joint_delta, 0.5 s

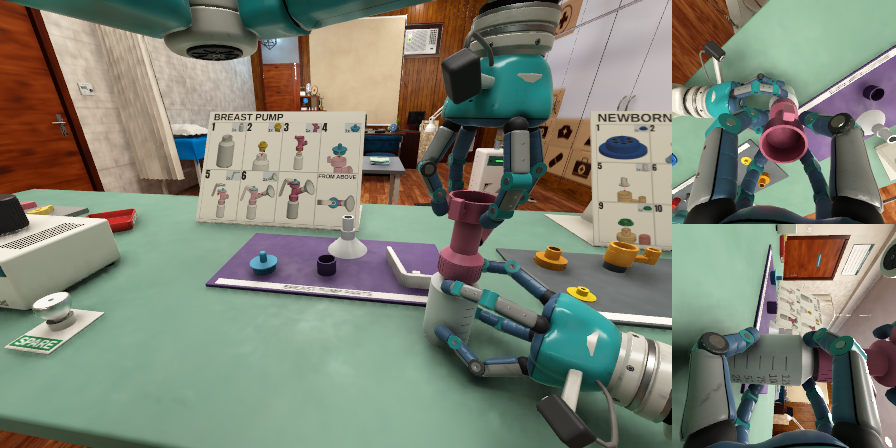R joints 25 12 -38 85 103 -37 -33, 438 79 55, 18 98 -5, 70 -9 71, 64, tips 0 -43 122, 36 0 123, 0 35 123, -41 0 122. L joints 84 37 -67 98 -89 95 -156, 437 87 170, -1 1 -100, -60 80 1, 49, tips 0 31 123, 31 0 123, 0 -31 123, -31 0 123. Torso joints 452. Base. Head 36 23. Camera 152 54 255, 75 53 -39, 58 -81 0

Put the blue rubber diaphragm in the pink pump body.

R500498502495503496495485t500514498i477507492m508477492r519508496 L523578541541559540608533t500517500i517500500m500483500r483500500 B500500500 E499500
